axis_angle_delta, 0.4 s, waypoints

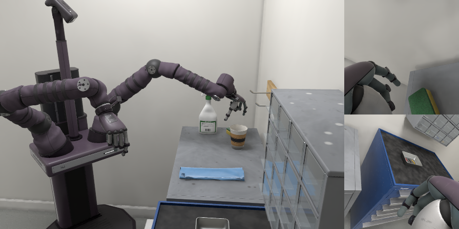R 631 -61 199, 1 0 -100, 100 9 1, 20, tips 15 16 140, 15 68 140, 7 35 80, -9 32 70, -22 31 63. L 536 713 122, -21 5 -98, -11 -99 -3, 81, tips 15 24 137, 15 -109 141, 6 -35 80, -9 -32 70, -22 -32 62. Camera 1589 -551 726, -74 58 -34, 62 78 -2

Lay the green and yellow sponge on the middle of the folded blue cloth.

right position: 0.0 0.1 0.0; rotation: 0.00 0.97 0.23 0.1; gripper: 2.0; thumb: 0.0 0.0 0.0; index: 0.0 0.0 0.0; middle: 0.0 0.0 0.0; ring: 0.0 0.0 0.0; little: 0.0 0.0 0.0
left position: -1.0 3.5 -1.9; rotation: -0.88 -0.21 0.43 8.1; gripper: 8.2; thumb: 0.0 0.1 0.0; index: -0.1 0.0 0.0; middle: 0.0 -0.1 0.0; ring: 0.0 0.1 0.0
